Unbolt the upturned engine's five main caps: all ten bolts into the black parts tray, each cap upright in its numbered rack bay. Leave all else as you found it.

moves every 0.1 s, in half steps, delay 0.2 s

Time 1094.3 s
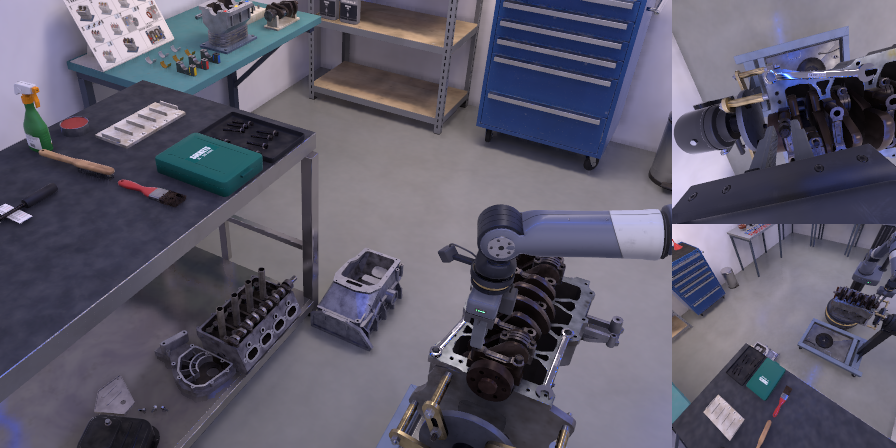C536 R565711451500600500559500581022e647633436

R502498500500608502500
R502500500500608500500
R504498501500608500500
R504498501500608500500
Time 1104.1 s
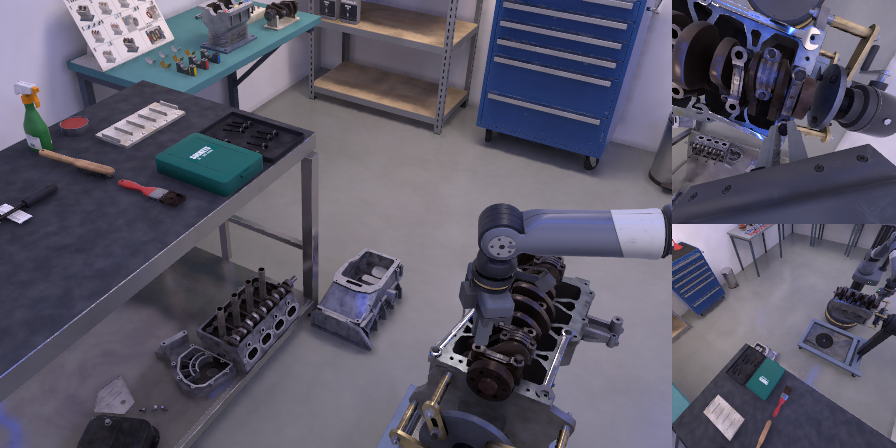C536 R565710450500600500531500405013e647633436

R502494502500396500500
R502492502500396500500
R502492502500396500500
R502492502500396500500
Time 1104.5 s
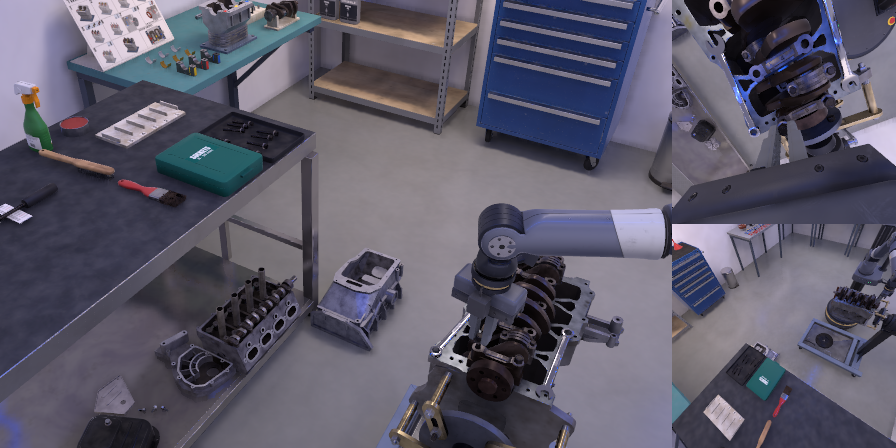C536 R566710450500600500589500455013e647633436

R500492502500394502500
R500490502500396502500
R502494500500396500500
R500496500500394502500
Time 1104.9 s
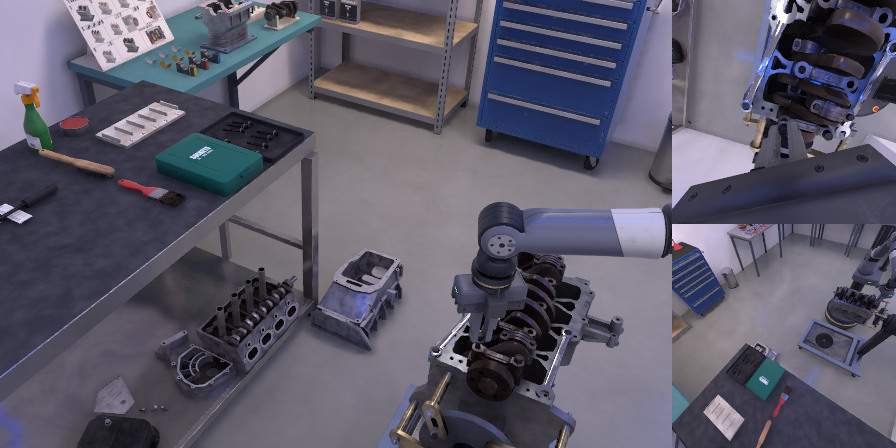C536 R566709450500600500595500530013e647633436

R500498502500394502500
R502496502500404502500
R502496502500440502500
R500498500500478502500
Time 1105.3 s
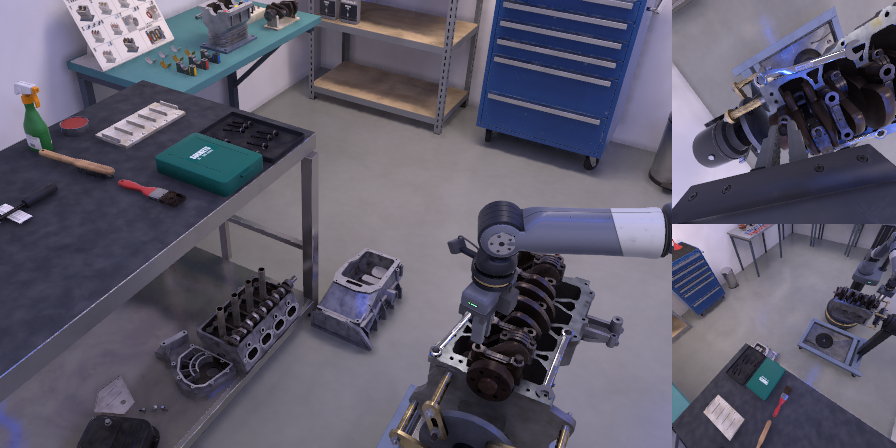C536 R566709450501600500548500588013e647633436

hold
hold
hold
R502486502
R502474502
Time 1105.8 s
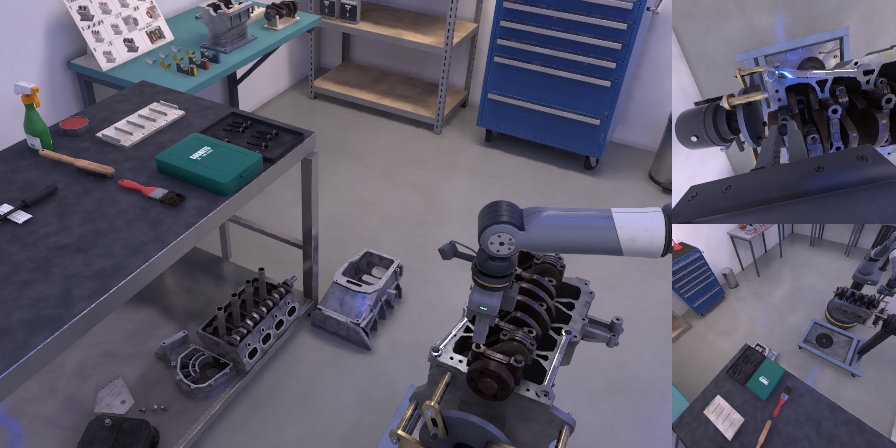C536 R566709450501600500539500592013e647633436

R502460502
R502452502
R502442502
R502436500
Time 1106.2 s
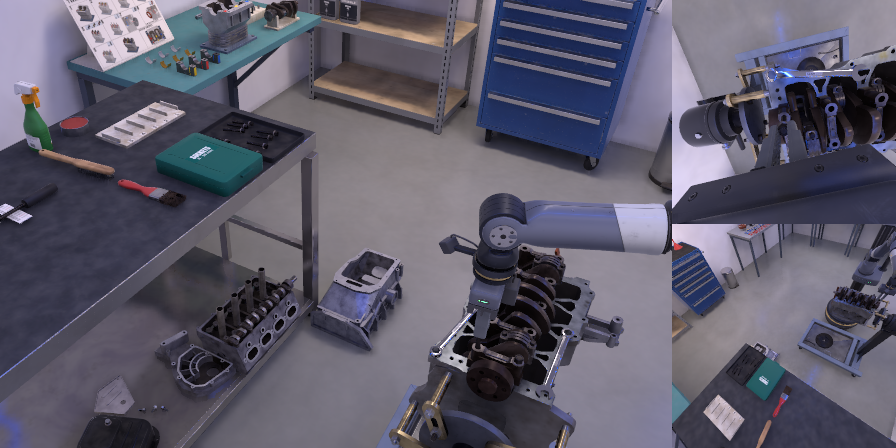C536 R566703450501600500539500592013e648632436

R500426500
R502424498
R504452499
hold
